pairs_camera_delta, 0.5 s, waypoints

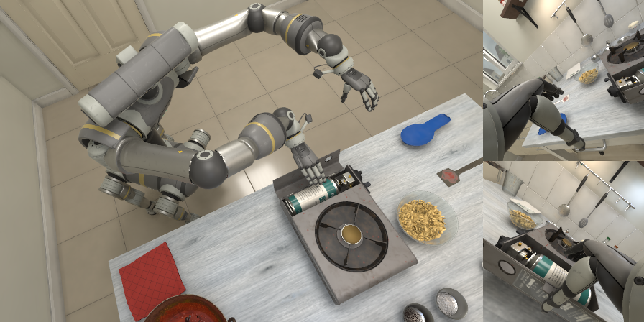R 237 33 903, 36 62 70, 36 60 -72, 81, tips 13 -12 103, 18 89 104, 3 89 105, -11 90 102, -24 87 86. L 374 -185 900, 29 67 69, -64 -40 66, 81, tips 13 11 103, 18 -88 105, 3 -89 106, -11 -90 102, -24 -88 86. Camera 957, -11 -45 -88

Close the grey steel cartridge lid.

R: position x=+23 y=+43 z=-45 rotation rx=+0.0 ry=+0.0 rz=+0.1 thumb thumb_x=+0 thumb_y=+2 thumb_z=+1 index index_x=+0 index_y=-1 index_z=+0 middle middle_x=+0 middle_y=+0 middle_z=+0 ring ring_x=+0 ring_y=+0 ring_z=+0 little little_x=+0 little_y=+0 little_z=+0 | L: position x=+0 y=+1 z=+0 thumb thumb_x=+0 thumb_y=+0 thumb_z=+0 index index_x=+0 index_y=-1 index_z=-1 middle middle_x=+0 middle_y=+0 middle_z=+0 ring ring_x=+0 ring_y=+0 ring_z=+0
